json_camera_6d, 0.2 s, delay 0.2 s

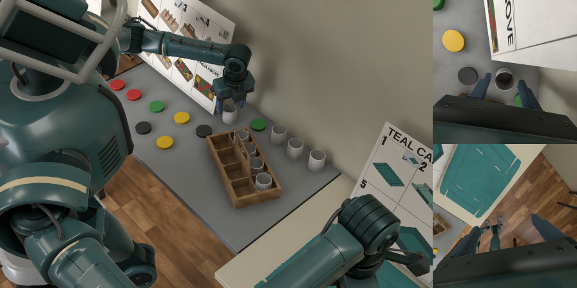R 196 247 843, -1 69 73, 8 73 -68, 110. L 40 -111 1573, -8 55 83, 92 -28 27, 58. Base. Camera 1124, 1 -69 -73
{"right": {"position": [0.196, 0.247, 0.843], "rotation": [0.997, -0.050, 0.058, 0.076, 0.726, -0.683], "gripper": 0.110}, "left": {"position": [0.040, -0.111, 1.573], "rotation": [-0.382, -0.789, 0.480, 0.921, -0.280, 0.272], "gripper": 0.058}, "base": [0.000, 0.000, 0.000]}

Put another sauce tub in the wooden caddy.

{"right": {"position": [0.196, 0.246, 0.843], "rotation": [0.997, -0.050, 0.058, 0.076, 0.726, -0.683], "gripper": 0.110}, "left": {"position": [0.040, -0.106, 1.579], "rotation": [-0.383, -0.789, 0.480, 0.920, -0.281, 0.272], "gripper": 0.058}, "base": [0.000, 0.000, 0.000]}
